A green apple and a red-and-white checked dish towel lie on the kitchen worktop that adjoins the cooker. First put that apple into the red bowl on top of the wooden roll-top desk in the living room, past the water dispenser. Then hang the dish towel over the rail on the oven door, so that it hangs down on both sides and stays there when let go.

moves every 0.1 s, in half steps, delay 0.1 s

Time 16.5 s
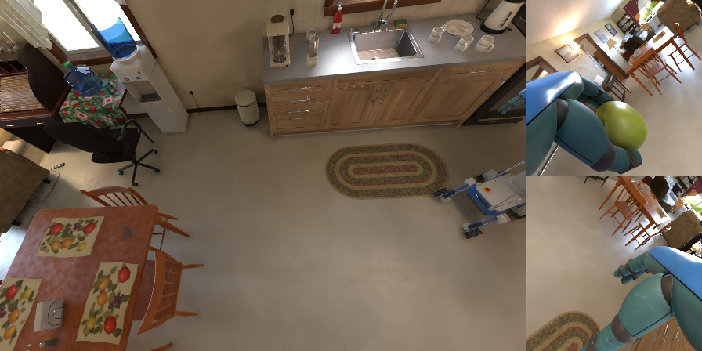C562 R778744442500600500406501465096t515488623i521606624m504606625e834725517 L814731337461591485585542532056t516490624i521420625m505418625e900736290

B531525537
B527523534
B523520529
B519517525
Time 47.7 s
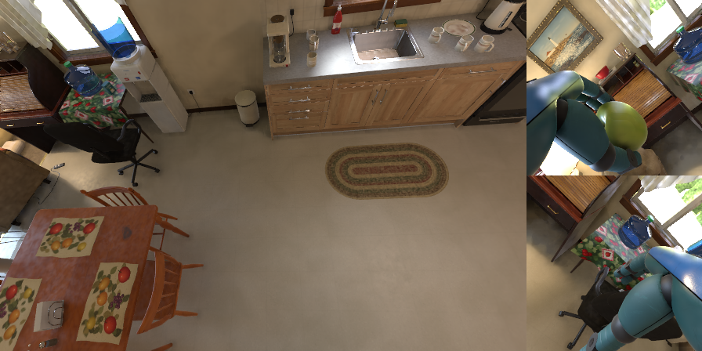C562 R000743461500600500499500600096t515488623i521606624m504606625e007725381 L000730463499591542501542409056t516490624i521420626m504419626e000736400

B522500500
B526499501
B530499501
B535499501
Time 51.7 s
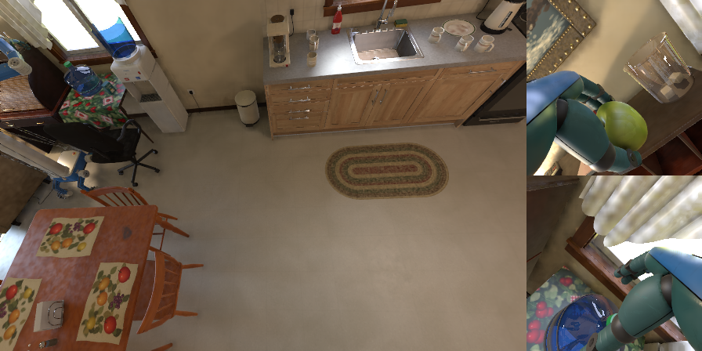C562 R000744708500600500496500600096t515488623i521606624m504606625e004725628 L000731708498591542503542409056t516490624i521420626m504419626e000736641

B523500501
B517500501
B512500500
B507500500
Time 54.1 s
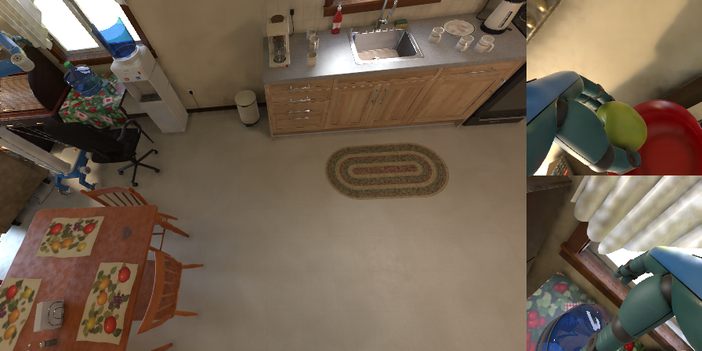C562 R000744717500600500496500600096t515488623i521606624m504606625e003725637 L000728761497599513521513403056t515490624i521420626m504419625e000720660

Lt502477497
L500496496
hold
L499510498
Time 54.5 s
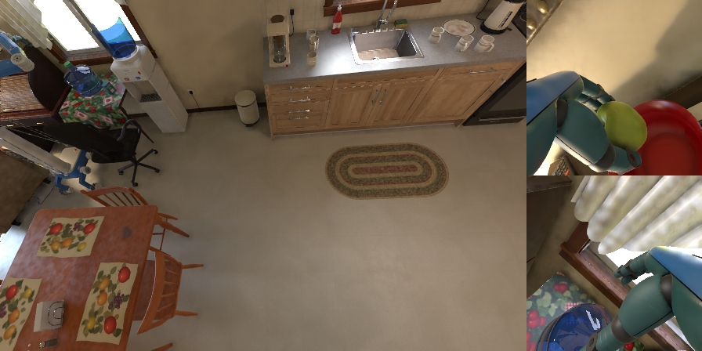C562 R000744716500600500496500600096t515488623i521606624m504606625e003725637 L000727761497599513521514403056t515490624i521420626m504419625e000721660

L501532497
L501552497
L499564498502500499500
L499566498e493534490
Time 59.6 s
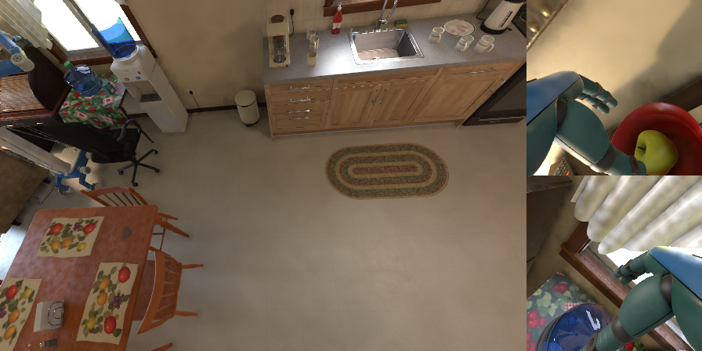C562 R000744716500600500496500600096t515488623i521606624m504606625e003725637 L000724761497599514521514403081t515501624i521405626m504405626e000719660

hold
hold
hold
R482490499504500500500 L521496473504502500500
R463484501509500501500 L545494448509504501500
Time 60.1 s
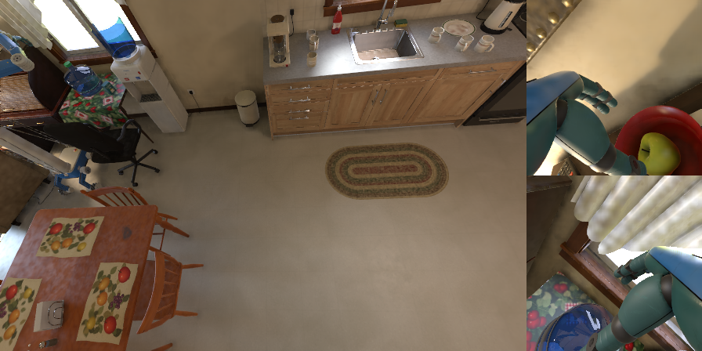C562 R000743717500600501496499600096t515488623i521606624m504606625e003725637 L000723760497599515520515403081t515501624i521405626m504405626e000719660

R447478499511500500500 L562494427513508501500
R439474500513500499500 L569494418513508501500e467528469
R433472501513500501500 L575496416513508501500e473524472
R432472503513500501500 L577502415514508503500e479524476
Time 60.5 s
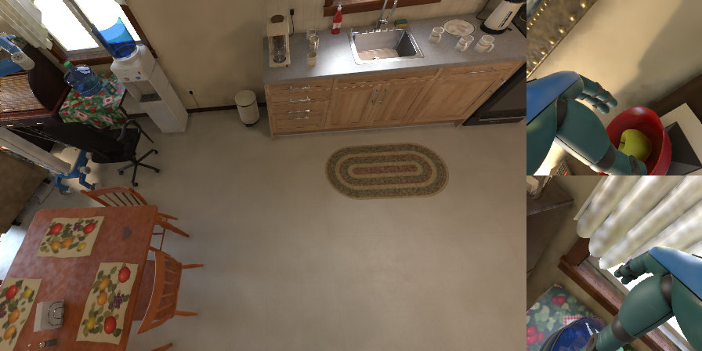C562 R000739718500600509496491599096t515488623i521606624m504606625e000726645 L000722745497597525515525404081t515501624i521405626m504405626e000725653

R434474502513500501500 L577510417514510503500
R434474504515500500500 L578518419513510501500
R436474503513500501500 L576524419513510501500
R440476502513500501500 L574526420513508501500
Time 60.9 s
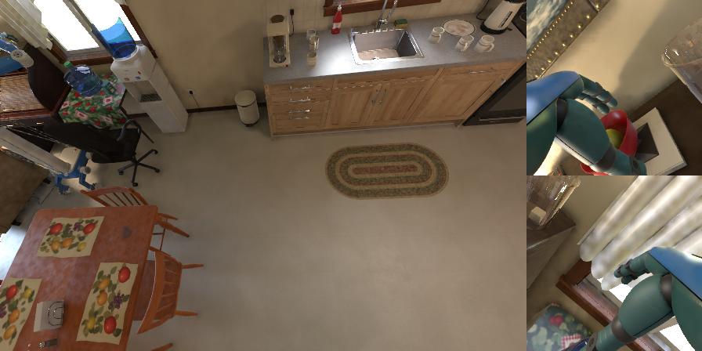C562 R000734719500598519496481598096t515488623i521606624m504606625e000726654 L000726729498593536508536407081t515501624i521405626m504405626e000732649

R446478501512500502500 L567524428512508502500
R454480500511500500500 L555520440509506501500
R471486499 L534512462504504500500
R488494498503498501500
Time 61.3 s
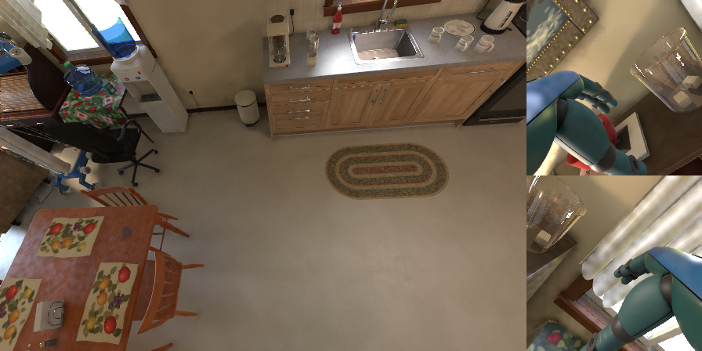C562 R000730720500597526496474597096t515488623i521606624m504606625e000726660 L000730717499590543504543410081t515501624i521405626m504405626e000736649

hold
hold
hold
hold
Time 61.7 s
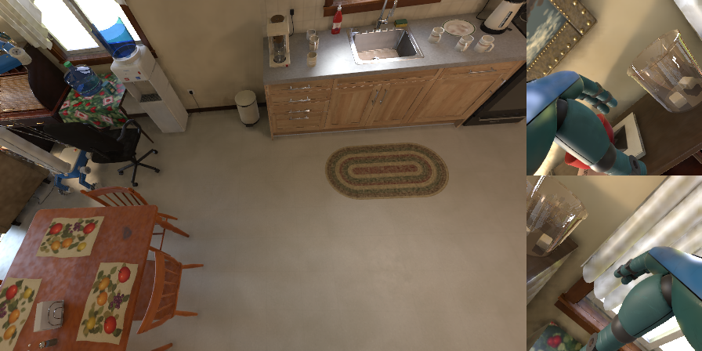C562 R000730720499597526496474597096t515488623i521606624m504606625e000726660 L000730717499591542504542409081t515501624i521405626m504405626e000736649

R500496496
R502494495
hold
hold
L501498497
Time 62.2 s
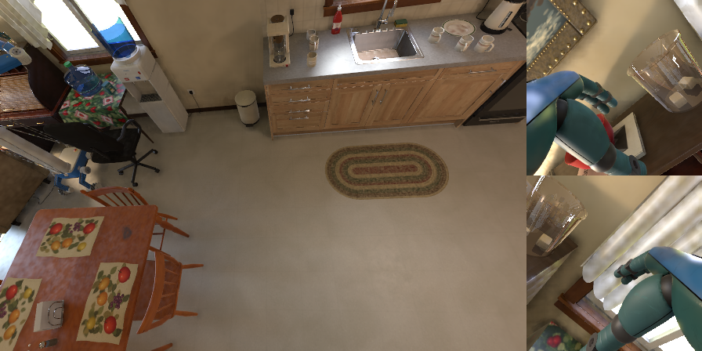C562 R000730720499597526496474597096t515488623i521606624m504606625e000726660 L000730717499591542504542409081t515501624i521405626m504405626e000736649

hold
B499500500
B495500500
B490500500
B485501500
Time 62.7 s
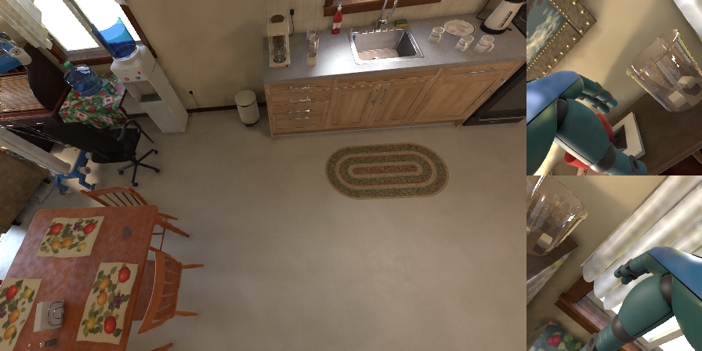C562 R000731719499597525496475597096t515488623i521606624m504606625e000726658 L000731716499591542504542409081t515501624i521405626m504405626e000736647

B479501500
B474502500
B468502500
B464502500
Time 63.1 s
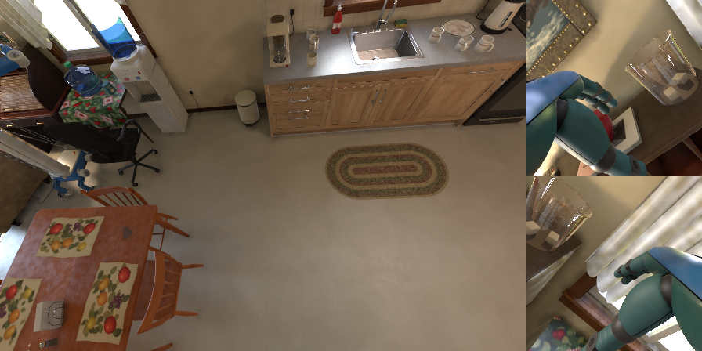C562 R000730708499597526496474597096t515488623i521606624m504606625e000726648 L000731705499591542504542409081t515501624i521405626m504405626e000736637

B458501500
B454502500
B451502500
B446503500
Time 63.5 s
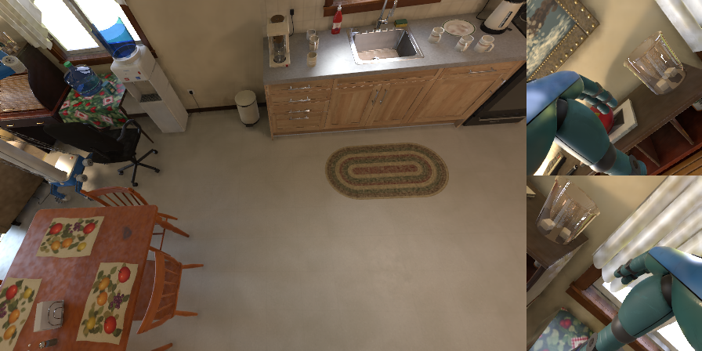C562 R000730689499597526496474597096t515488623i521606624m504606625e000726629 L000731687499591542504542409081t515501624i521405626m504405626e000736618

B442503500
B439503500
B435503500
B433503500
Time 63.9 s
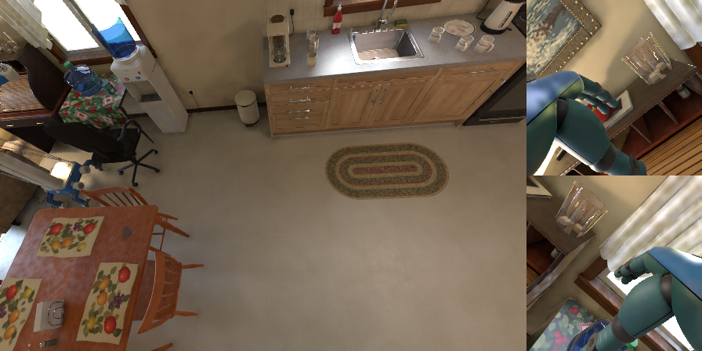C562 R000730664499597526496474597096t515488623i521606624m504606625e000726604 L000731661499591542504542409081t515501624i521405626m504405626e000736593

B430503500
B428503501
B425504501
B423504500
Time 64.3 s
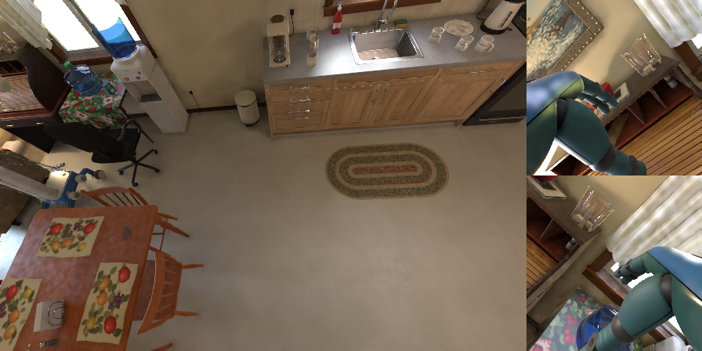C562 R000730634499597526496474597096t515488623i521606624m504606625e000726574 L000731631499591542504542409081t515501624i521405626m504405626e000736562

B424504500
B421504500
B423504500
B422503500
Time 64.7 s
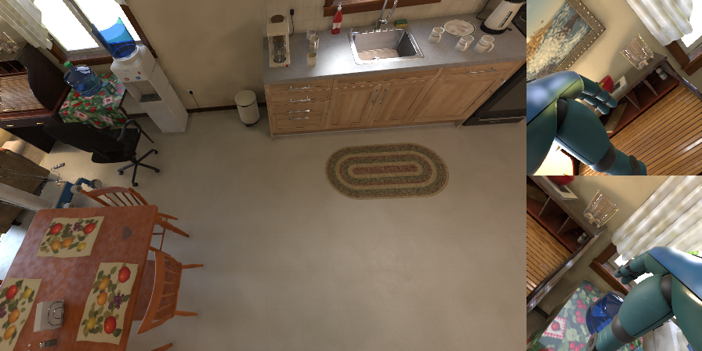C562 R000730601499597526496474597096t515488623i521606624m504606625e000726541 L000731599499591542504542409081t515501624i521405626m504405626e000736530

B422503500
B424504500
B425504500
B427503500
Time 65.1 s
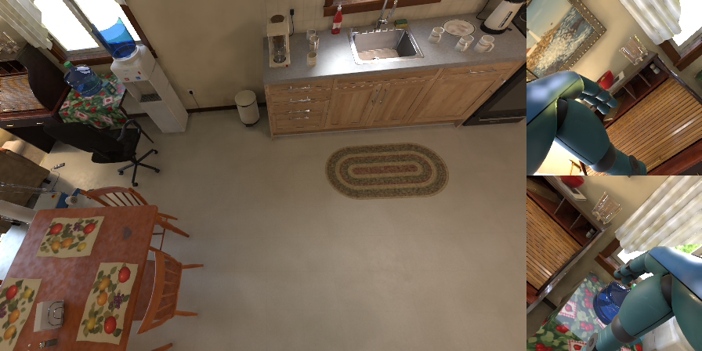C562 R000730569499597526496474596096t515488623i521606624m504606625e000726510 L000730566499591542504542409081t515501624i521405626m504405626e000736499

B427503500
B431504500
B432504500
B436503501
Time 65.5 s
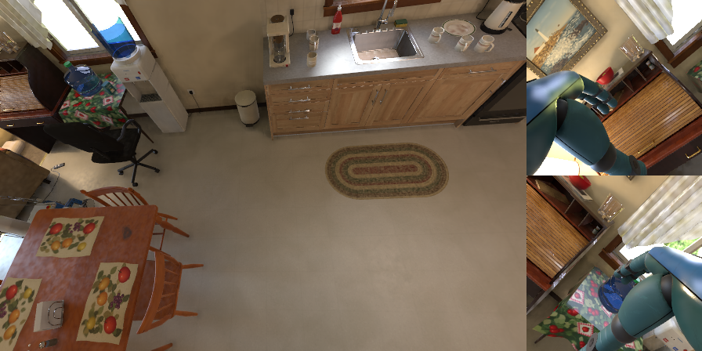C562 R000730540499597526496474597096t515488623i521606624m504606625e000726480 L000731537499591542504542409081t515501624i521405626m504405626e000736469

B441502501
B443502500
B448503500
B450503500
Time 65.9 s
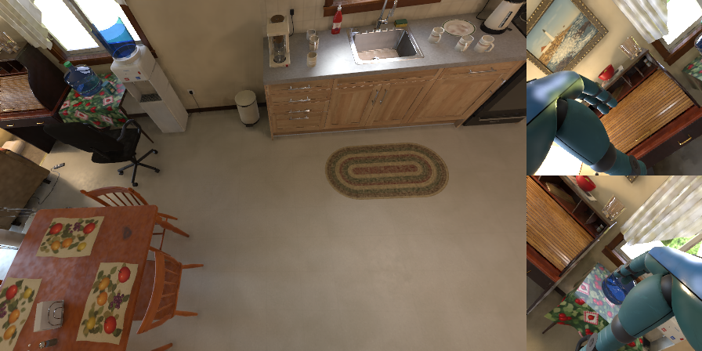C562 R000730516499597526496474596096t515488623i521606624m504606625e000726456 L000731513499591542504542409081t515501624i521405626m504405626e000736445

B456502500
B461502500
B465502500
B470501500
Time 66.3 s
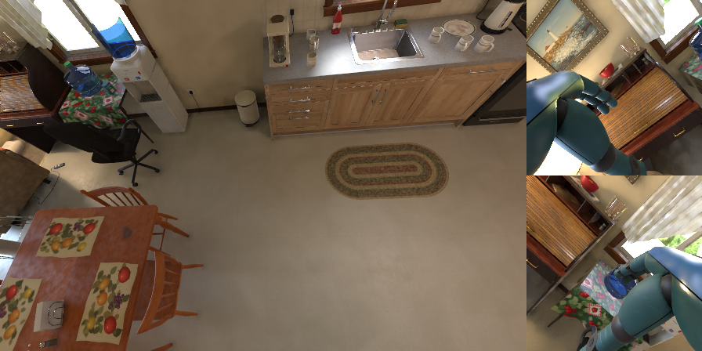C562 R000730498499597526496474596096t515488623i521606624m504606625e000726439 L000730496499591542504542410081t515501624i521405626m504405626e000736428

B476501500
B481501500
B486501500
B491500500
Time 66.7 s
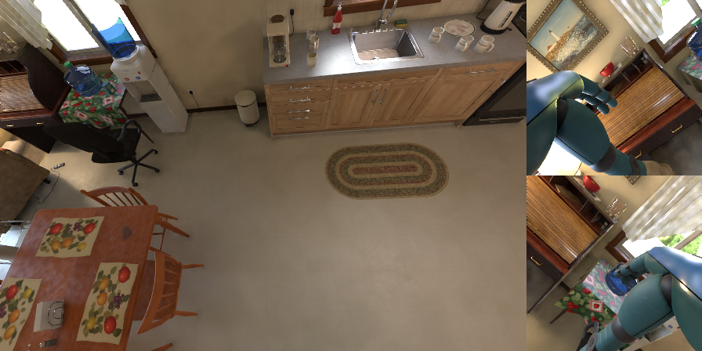C562 R000730490499597526496474596096t515488623i521606624m504606625e000726430 L000730487499591542504542409081t515501624i521405626m504405626e000736419

hold
B497500500
B493501500
B487501500
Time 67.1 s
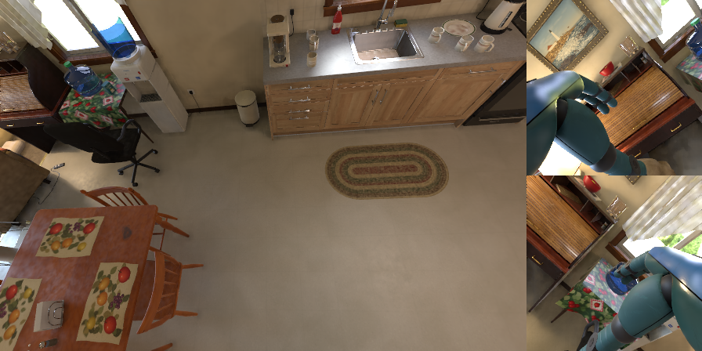C562 R000731489499597525496475597096t515488623i521606624m504606625e000726428 L000731486499591542504542409081t515501624i521405626m504405626e000736417

B481501500
B476501500
B471501500
B466501500
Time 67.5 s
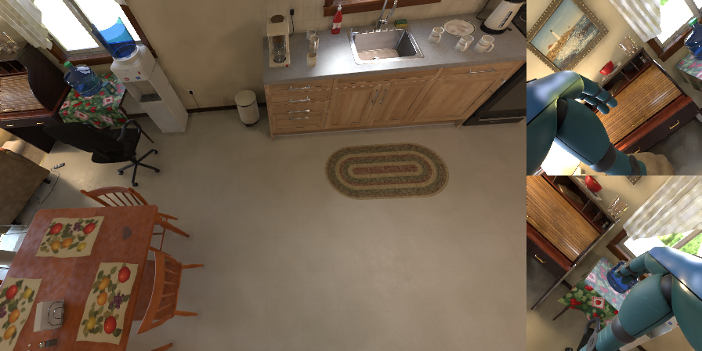C562 R000730479499597526496474597096t515488623i521606624m504606625e000726419 L000730476499591542504542409081t515501624i521405626m504405626e000736407

B460502500
B456502500
B451502500
B448502500
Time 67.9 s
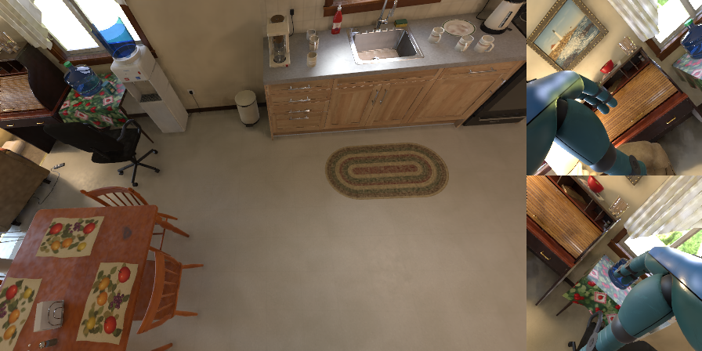C562 R000730461499597526496474597096t515488623i521606624m504606625e000726401 L000731459499591542504542409081t515501624i521405626m504405626e000736389

B444503500
B439503500
B437503500
B433503500
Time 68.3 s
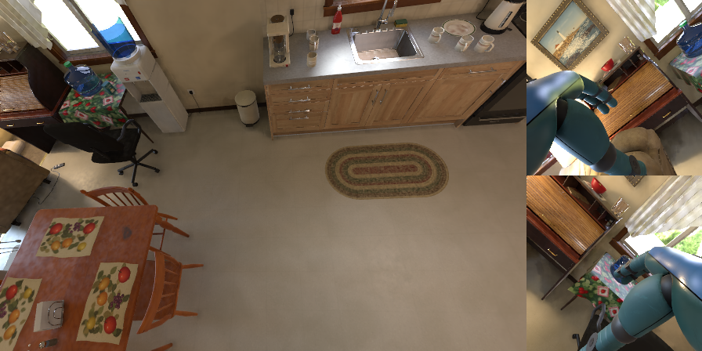C562 R000730436499597526496474597096t515488623i521606624m504606625e000726376 L000731434499591542504542409081t515501624i521405626m504405626e000736365

B431504500
B429504500
B426503500
B425503500
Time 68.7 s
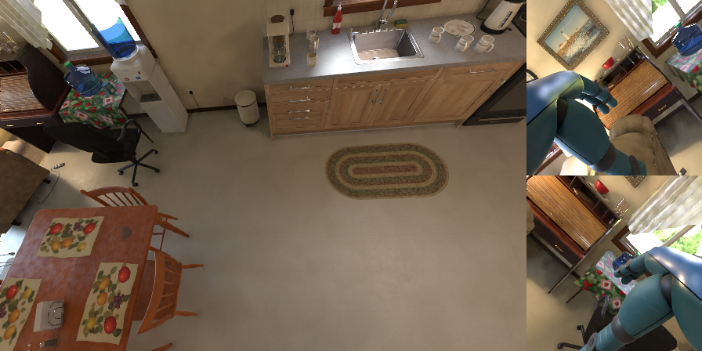C562 R000730407499597526496474597096t515488623i521606624m504606625e000726347 L000731404499591542504542409081t515501624i521405626m504405626e000736335

B422504500
B422504500
B423503500
B423503500
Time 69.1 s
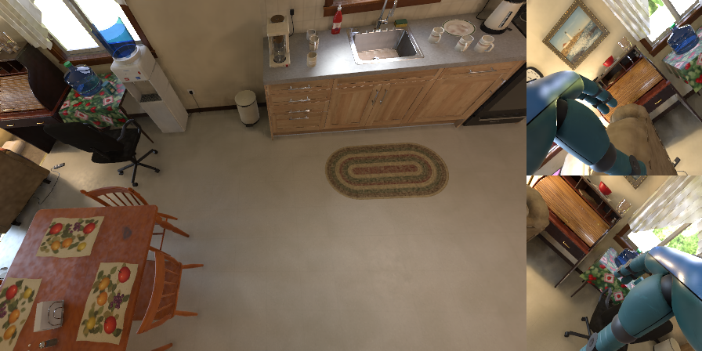C562 R000730374499597526496474596096t515488623i521606624m504606625e000726314 L000730371499591542504542409081t515501624i521405626m504405626e000736303

B422504500
B423504500
B425504500
B424503501
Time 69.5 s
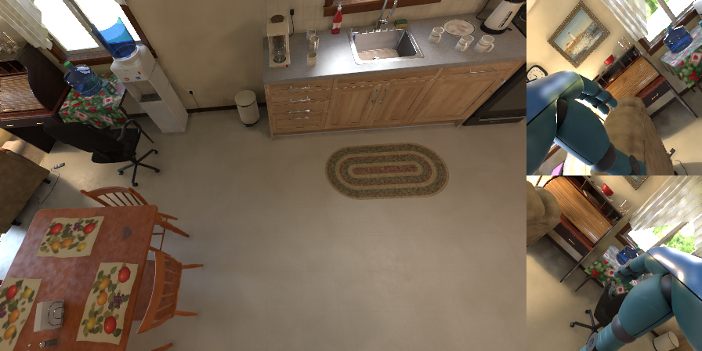C562 R000730342499597526496474597096t515488623i521606624m504606625e000726282 L000731339499591542504542409081t515501624i521405626m504405626e000736270

B428503500
B429503500
B431504500
B435503500
